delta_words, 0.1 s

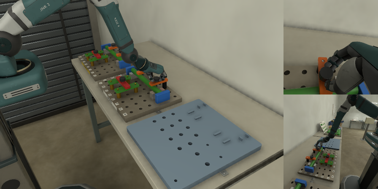R 42 576 1035, 2 90 44, 100 0 -5, 23, tips 5 30 122, 24 69 126, 8 68 126. Base. Camera 1529, -3 54 84, 100 6 0

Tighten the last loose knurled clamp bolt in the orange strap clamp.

R away 1 tipaway 0 open 21t507485502i499512499m499513500 B500500500
